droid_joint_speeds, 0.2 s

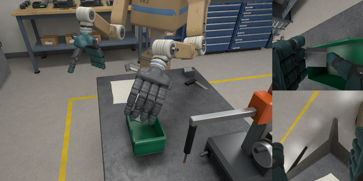R joints 26 -4 103 -2 -112 -168, 552 -153 66, 25 4 -97, -97 8 -24, 156, tips 0 -96 181, 43 93 184, 14 93 184, -14 93 184, -43 93 184. L joints 29 18 83 7 -60 35, 760 331 107, 78 9 -61, -53 -41 -74, 45, tips 0 33 179, 43 -38 183, 14 -38 183, -14 -38 183, -43 -38 183. Torso joints 597. Camera 1186 593 559, -69 -45 -57, -55 84 0

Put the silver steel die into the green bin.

[0.00, 0.00, 0.00, 0.01, 0.00, 0.00, 0.00, 0.000, 0.000, 0.000, 0.000, 0.000, 0.000, 0.000, 0.000, 0.000, 0.000, 0.000, 0.000, 0.000, 0.000, 0.000, -0.13, -0.05, -0.18, -0.13, 0.49, 0.23, 0.81, 0.000, 0.000, 0.000, 0.000, 0.000, 0.000, 0.000, 0.000, 0.000, 0.000, 0.000, 0.000, 0.000, 0.000, 0.000, 0.000]
